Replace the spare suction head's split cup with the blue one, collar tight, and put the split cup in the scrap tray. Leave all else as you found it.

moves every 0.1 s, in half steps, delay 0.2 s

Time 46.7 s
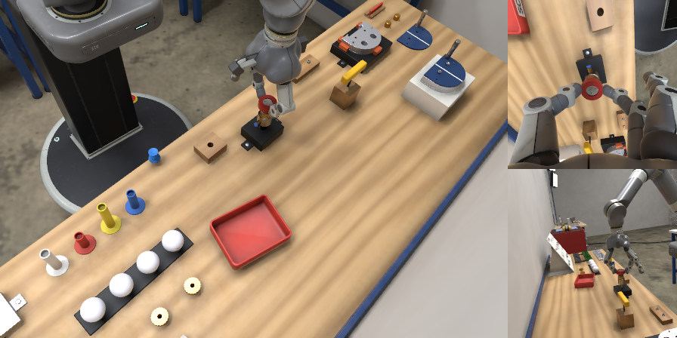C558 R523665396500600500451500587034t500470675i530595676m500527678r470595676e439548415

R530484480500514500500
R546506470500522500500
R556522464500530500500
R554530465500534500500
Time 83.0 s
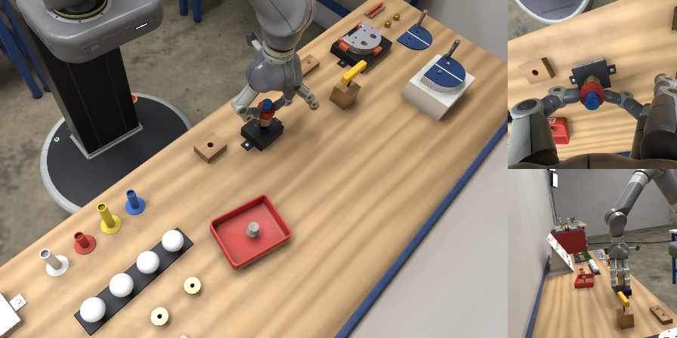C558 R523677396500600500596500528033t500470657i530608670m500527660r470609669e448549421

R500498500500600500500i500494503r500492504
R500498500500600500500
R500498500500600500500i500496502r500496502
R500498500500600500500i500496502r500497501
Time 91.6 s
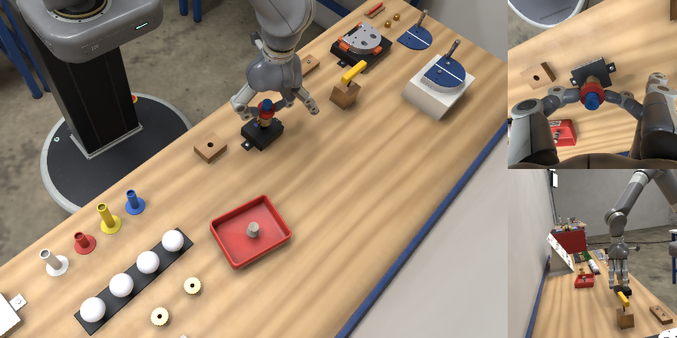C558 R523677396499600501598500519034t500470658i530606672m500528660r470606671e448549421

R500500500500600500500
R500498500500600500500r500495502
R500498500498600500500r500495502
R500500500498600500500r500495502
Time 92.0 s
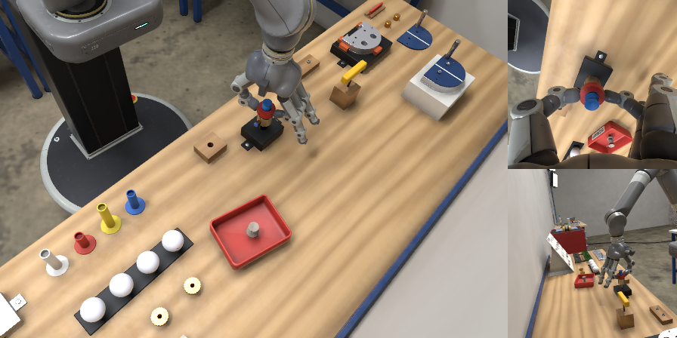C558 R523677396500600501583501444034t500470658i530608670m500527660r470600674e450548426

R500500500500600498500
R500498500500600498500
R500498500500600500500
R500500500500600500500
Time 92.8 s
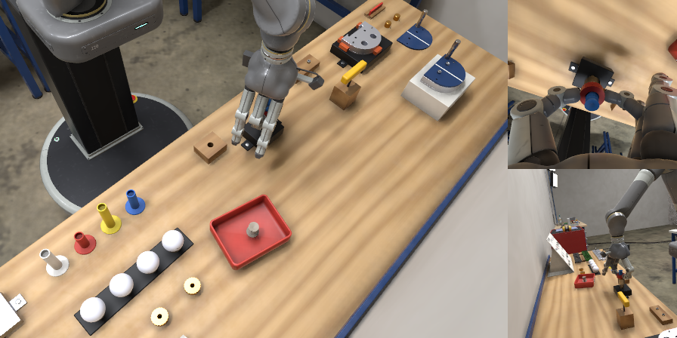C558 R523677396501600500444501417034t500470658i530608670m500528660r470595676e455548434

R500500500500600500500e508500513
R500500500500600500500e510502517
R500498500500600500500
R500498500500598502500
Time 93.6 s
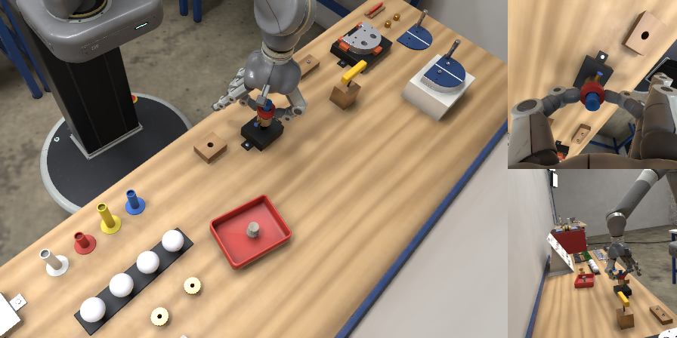C558 R524677396500600500410500544034t500470658i530608670m500528660r470595676e459548442

hold
hold
R500498500500496500500t500507497m500488496
R500498500500488500500t500500499m500499500
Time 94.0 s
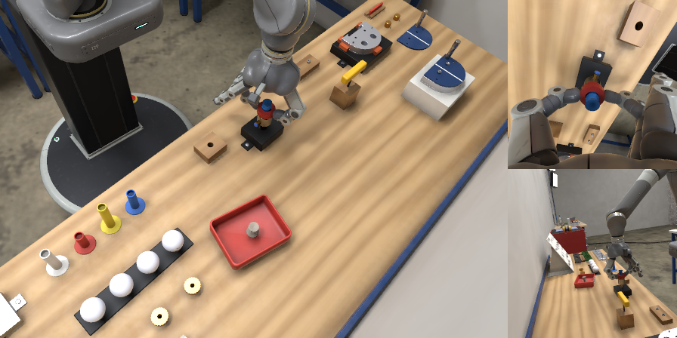C558 R523677396500600500412500548034t500470658i530608670m500528660r470595676e459548442

R498500500500470500500t500498500m500501500
R498500500500448500500t500497500m500502500
R500500500500424500500t500497500m500503499
R500500500500406500500t500495501i500505497m500506500r500508496
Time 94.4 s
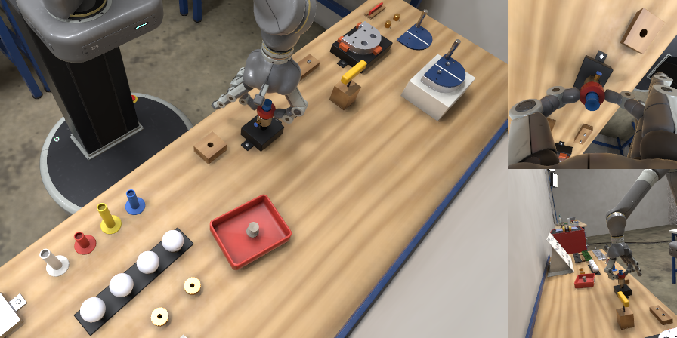C558 R523677396500600500403500526038t500467658i530608670m500529660r470595676e458548441

R500500498500398500500i500510492r500516491
R500498498500396500500i500511491m500503501r500517490
R500498500500396500500t500499500i500510492r500516490
R500500500500396498500i500508493r500512492
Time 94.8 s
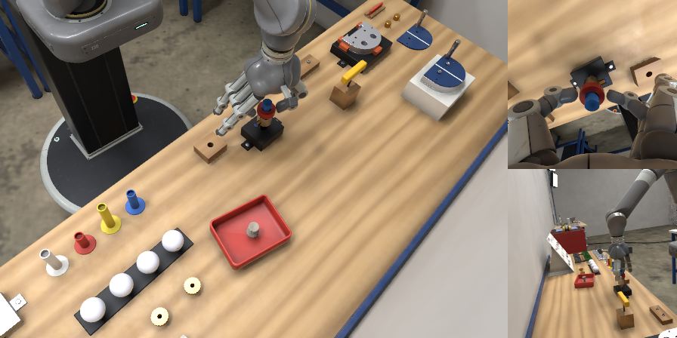C558 R523677396500600500413500451048t500463659i530616664m500535660r470608669e456548437

R500500500500396500500i500506495r500510492
R500500500500396500500r500507494
R500500500502398500500
R500500500502398500500
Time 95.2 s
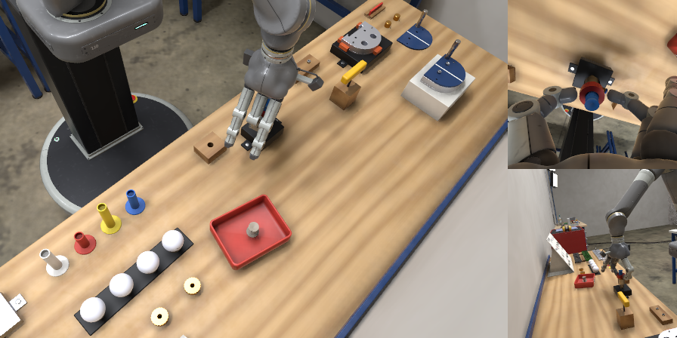C558 R523677397501600499476500403048t500463659i530624657m500535661r470622659e454548433

R500500500500396500500
R500500500500396500500
R500500500500398500500
R500500498500398500500
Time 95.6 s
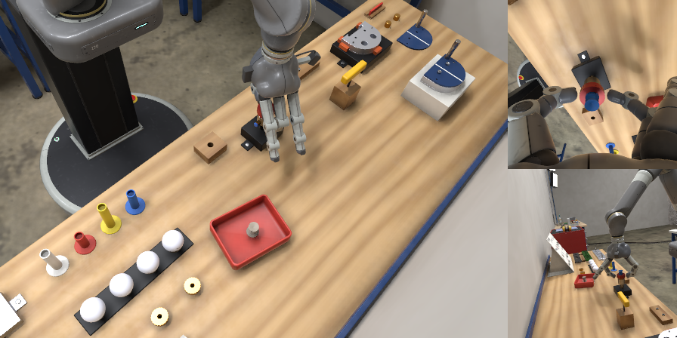C558 R523677397500600500554500416048t500463659i530625657m500535661r470624657e451548428

R500500500500398500500
R500498500500398500500
R498500500500396500500e486504474
R498500500500396500500
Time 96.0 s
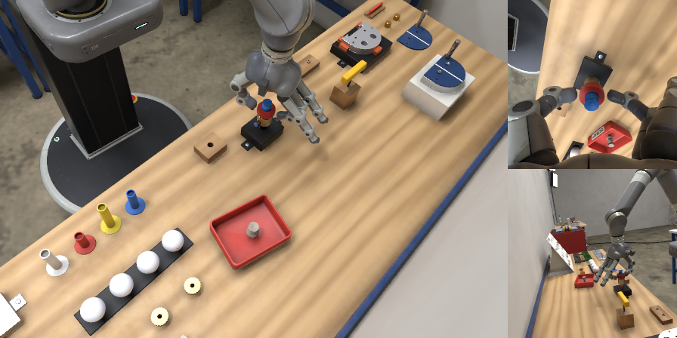C558 R523677396500600500598500480048t500463659i530625657m500535661r470624657e449548424

R500500500500398500500
R500500500500398500500
R500500500500396500500
R500500500500398500500
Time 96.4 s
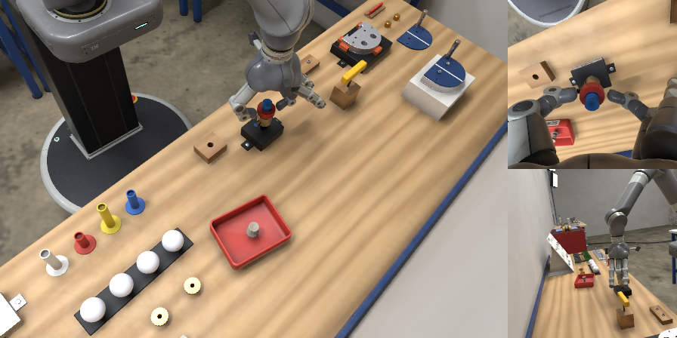C558 R523677396500600500582500558048t500463659i530625657m500535661r470624657e446549418

R500500500500398500500
R500500500498396500500
R500500500498396500500
R498500500500400502500
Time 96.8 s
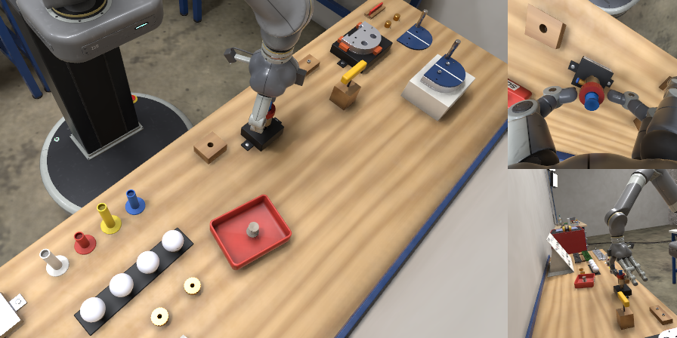C558 R523677396500600500514500599048t500463659i530625657m500535661r470624657e444551413

R498500498500416500500
R500500498500436500500
R500500502500466500500
R502500500500490500500
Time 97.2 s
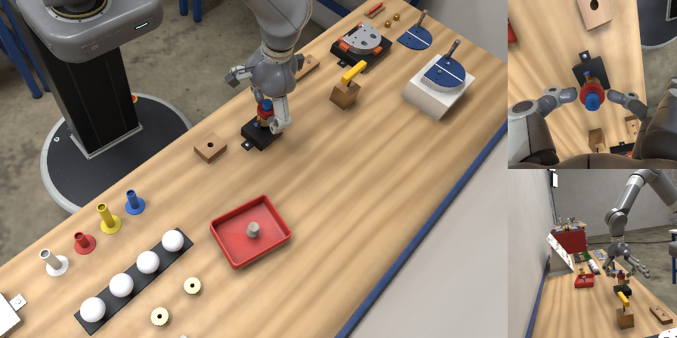C558 R523677396500600499450500587048t500463659i530625657m500535661r470624657e442552408

R500500500
hold
Rt500504499m500496499
R500500500500504500500m500495499
R500500500500506500500
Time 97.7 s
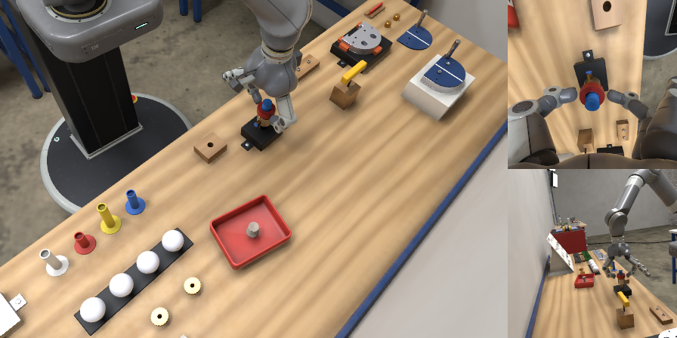C558 R523677396500600499446500584048t500463659i530625657m500535661r470624657e442553408

R500500500500516500500t500502500m500495500
R500500500500528500500t500507500m500495500
R500500500500548500500t500506500m500499500
R500500500500570500500t500503499i500499501m500495498r500500501
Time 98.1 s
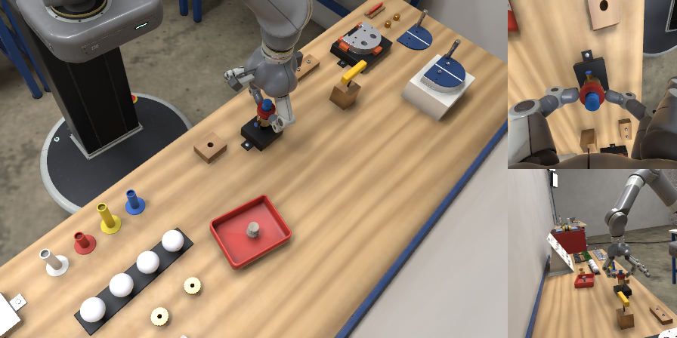C558 R523677396500600499455500589039t500467658i530625657m500530660r470624657e442552409

R500500502500586500500t500507497i500494505m500486494r500494505
R500500502500594500500t500512494i500493506m500478489r500493506
R500500500500600500500t500514494i500492506m500477489r500490508
R500498500500600500500t500515493i500492506m500477489r500494504
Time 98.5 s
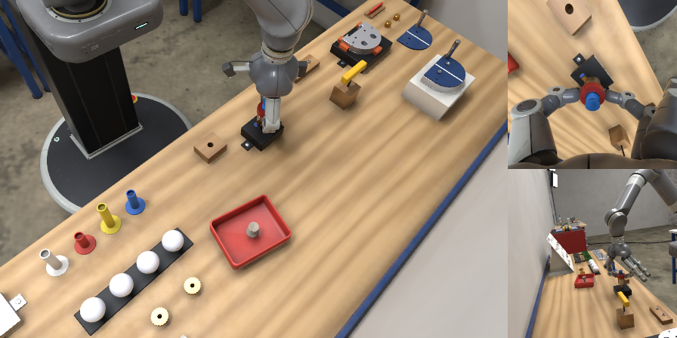C558 R523677396500600500510500599036t500469658i530622660m500528660r470620661e445551414

R500498500500600500500i500492506r500496503
R500498500500600500500i500492505r500499501
R500498500500600498500t500514494i500492505r500501499
R500498500500600498500i500492505
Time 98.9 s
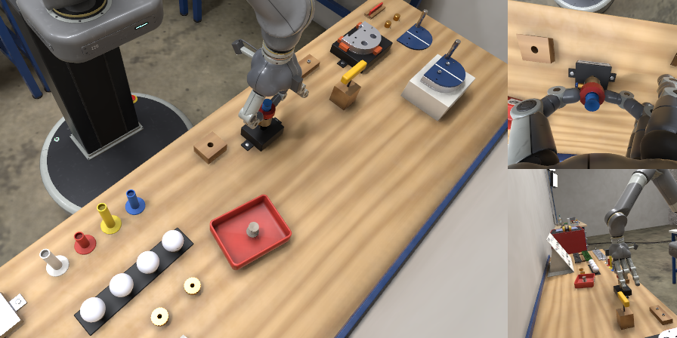C558 R523678396499600500578500563034t500470657i530612667m500528659r470608671e447549419

R500498500500600500500i500492505
R500498500500600500500i500492505r500496502
R500498500500600500500i500494503r500494503
R500498500500600500500
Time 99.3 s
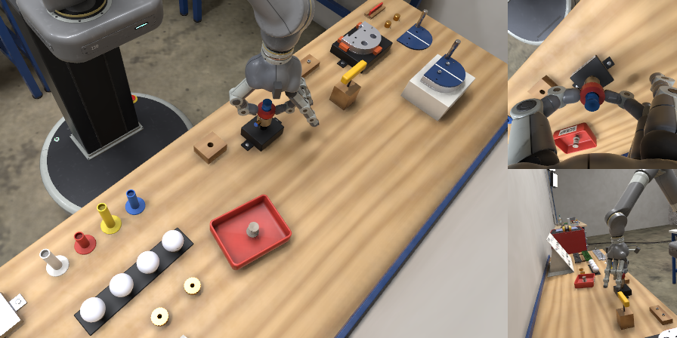C558 R523678396500600500599500490034t500470658i530602673m500528659r470608670e449548424

R500498500500602500500r500494503
R500498498500600500500i500497501r500494503
R500498498500600500500
R500498500500600500500r500495502
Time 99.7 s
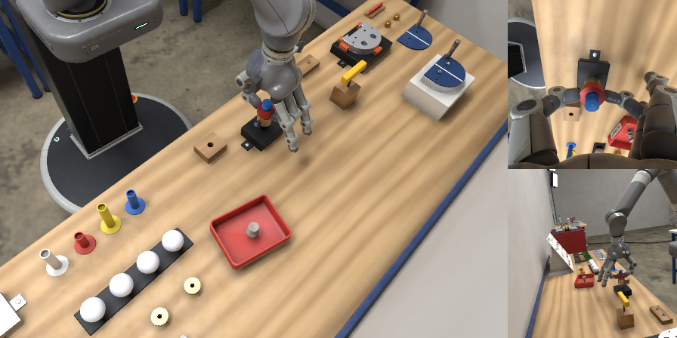C558 R523678397500600500563500422034t500470658i530597675m500528659r470601674e452548428

R500498500500600500500
R500498500500600500500e504498514
R500498500500600500500
R500498500500600500500
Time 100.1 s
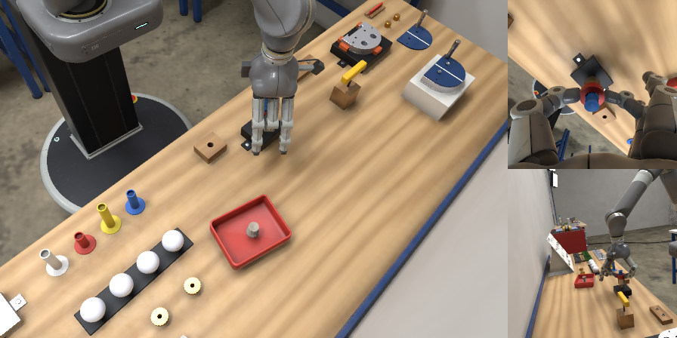C558 R523678397500600501489501401034t500470658i530595676m500528659r470595676e454548432

R500498500500600500500
R500498500500600500500
R500500500500600500500
R500498500500600500500
